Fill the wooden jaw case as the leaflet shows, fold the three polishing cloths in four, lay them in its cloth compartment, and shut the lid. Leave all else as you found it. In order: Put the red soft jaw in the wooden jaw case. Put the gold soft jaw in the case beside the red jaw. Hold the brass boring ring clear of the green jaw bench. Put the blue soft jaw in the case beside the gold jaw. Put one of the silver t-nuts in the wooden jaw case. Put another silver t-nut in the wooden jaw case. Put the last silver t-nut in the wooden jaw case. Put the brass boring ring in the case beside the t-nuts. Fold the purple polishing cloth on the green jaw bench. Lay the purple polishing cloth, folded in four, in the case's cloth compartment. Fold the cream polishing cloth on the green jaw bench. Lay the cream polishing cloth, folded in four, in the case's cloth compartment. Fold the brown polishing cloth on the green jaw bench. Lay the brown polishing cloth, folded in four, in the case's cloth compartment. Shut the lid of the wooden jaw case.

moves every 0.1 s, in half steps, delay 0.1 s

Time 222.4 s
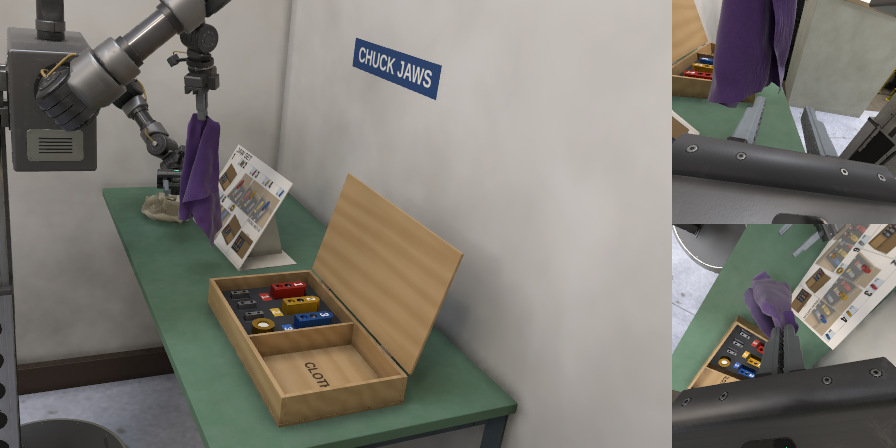C521 R426610702506598516519483597003e438522633 L405673725523508403403500477045e342619811

hold
hold
hold
hold
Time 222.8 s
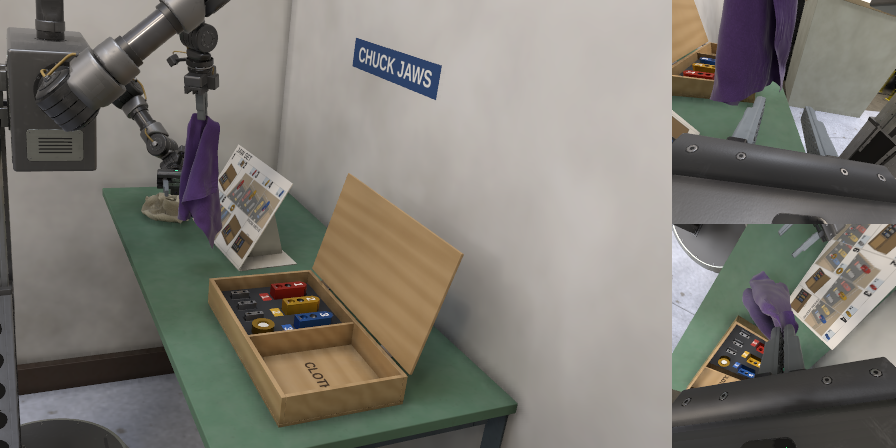C521 R425610703506598516519483597003e437522634 L405673725523508403403500477045e342619811

hold
hold
hold
hold
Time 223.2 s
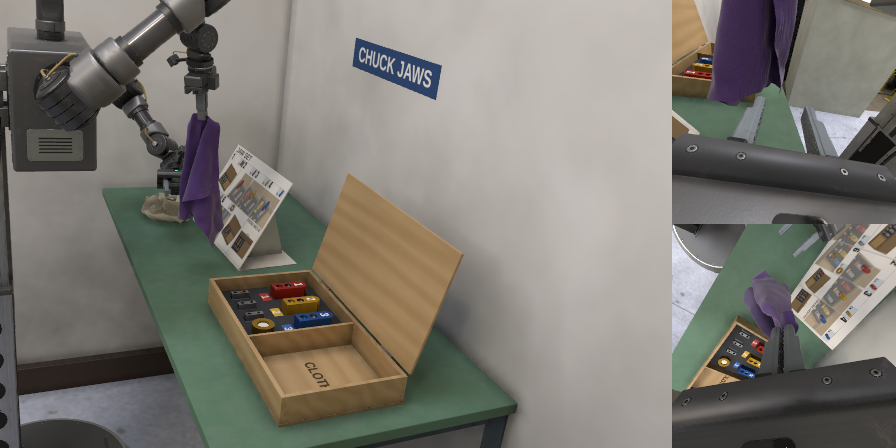C521 R425610703506598516519483597003e437522634 L405673725523508403403500477045e342619811

hold
hold
hold
hold
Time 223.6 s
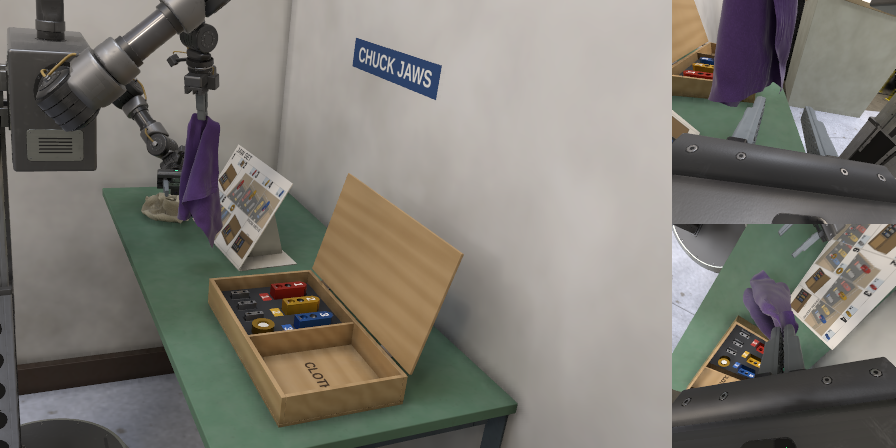C521 R425610703506598516519483597003e437522634 L405673725523508403403500477045e342619811

hold
hold
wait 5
L503500492500502503486
L507502483503504507500
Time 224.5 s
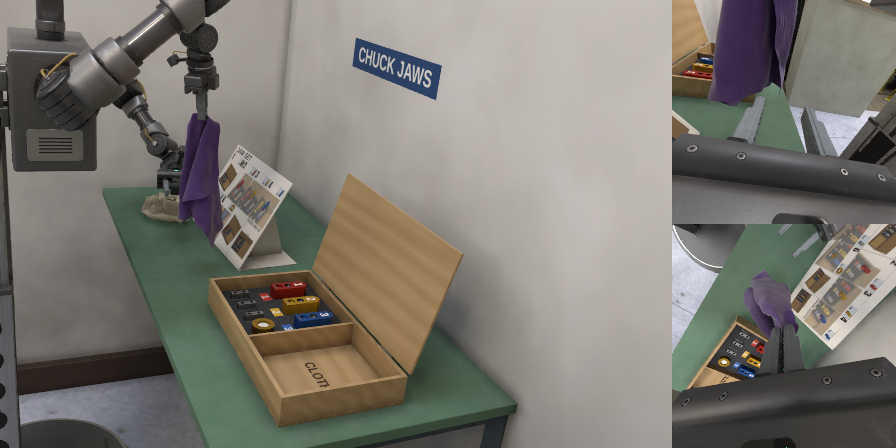C521 R425610703506598516519483597003e437522634 L405673725523508403403500477045e342619811

L514504471505508511500
L521506461505512516500
L522506452506514519500
L525506449506512519500
